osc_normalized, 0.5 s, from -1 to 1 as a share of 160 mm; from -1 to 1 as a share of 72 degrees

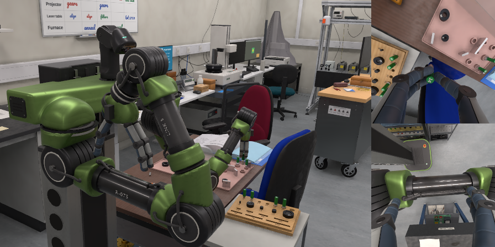R 252 -228 1261, 0 0 -100, 100 0 0, 126, tips 0 -75 146, 12 74 147, -12 74 147. L 241 735 934, -1 8 -100, -38 92 8, 2, tips 0 9 145, 12 -8 146, -12 -14 146. Base. Camera 745 -840 1586, -45 84 -29, 88 48 3

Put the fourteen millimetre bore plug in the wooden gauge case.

[0.000, 0.000, 0.000, 0.000, 0.000, 0.000, -1.00, 0.000, 0.000, 0.000, 0.000, 0.000, 0.000, 0.000, 0.000, 0.000, 0.591, -0.409, -0.193, -0.009, -0.008, 0.036, 1.00, 0.000, 0.016, 0.008, 0.000, -0.012, 0.006, 0.000, -0.011, 0.006, 0.000, 0.000, 0.000]
